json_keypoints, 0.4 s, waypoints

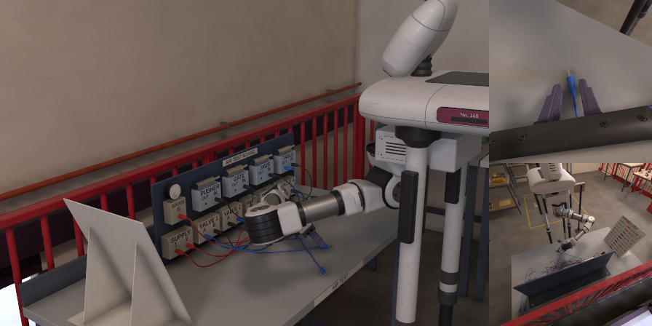R 534 -124 29, -43 -48 -77, -75 66 0, 28. Base. Camera -361 1349 824, 61 -74 -29, -78 -62 -4
{"arm": {"points": [584.8, -66.3, 120.5, 551.9, -140.1, 28.6, 515.5, -108.2, 28.7]}, "base": [0.0, 0.0, 0.000]}

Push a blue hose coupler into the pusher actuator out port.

{"arm": {"points": [579.8, -71.1, 108.1, 536.7, -135.8, 16.2, 521.3, -122.4, 16.2]}}
